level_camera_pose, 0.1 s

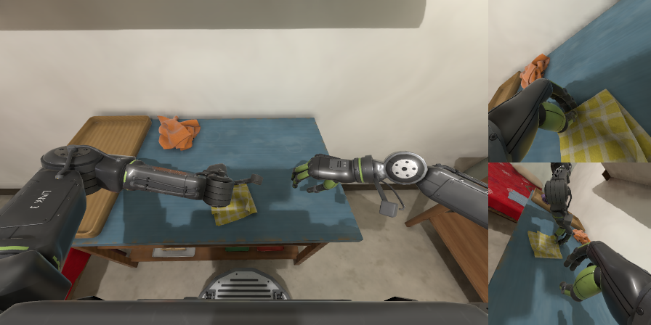R 170 449 269, -32 94 12, -88 -34 33, 30, tips 15 25 124, 24 69 126, 6 69 125, -10 41 66, -22 40 59. L -76 551 337, -3 99 11, 25 12 -96, 0, tips 16 -42 122, 24 -58 125, 6 -56 124, -10 -41 60, -21 -41 53. Base. Head 0 51. Camera 1332, 0 78 62, 100 0 0
R543612317468594512412466533030t500500500i500500500m500500500r500500500l500500500 L481638334497599511525512404000t500500500i500500500m500500500r500500500l500500500 B500500500 E500500

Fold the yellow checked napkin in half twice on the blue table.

Rl500500499 L481638335498599510525510404024t499518502i500489500m500488501r500500502l499501502 E500499
